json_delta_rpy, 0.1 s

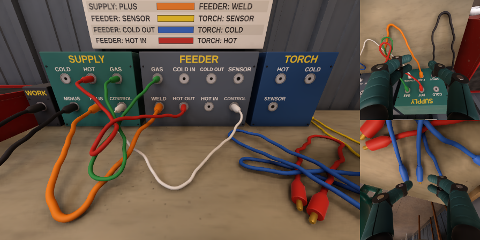R 307 -312 61, -12 -8 -99, 44 -90 2, 30, tips 0 -24 145, 12 24 147, -12 24 146. L 380 299 241, 21 -4 -98, 18 98 0, 33, tips 0 26 145, 12 -25 146, -12 -24 146. Base. Head 0 23. Camera 201 0 209, 92 0 -39, 0 -100 0

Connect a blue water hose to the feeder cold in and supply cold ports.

{"right": {"position": {"x": 0.5, "y": -0.5, "z": -8.7}, "rotation": {"roll": 0.4, "pitch": -3.2, "yaw": 0.0}, "grip": 0.18, "thumb": {"thumb_x": 0.0, "thumb_y": -4.7, "thumb_z": 1.0}, "index": {"index_x": 0.0, "index_y": 2.8, "index_z": 1.0}, "middle": {"middle_x": 0.0, "middle_y": 3.0, "middle_z": 0.0}}, "left": {"grip": 0.27}}
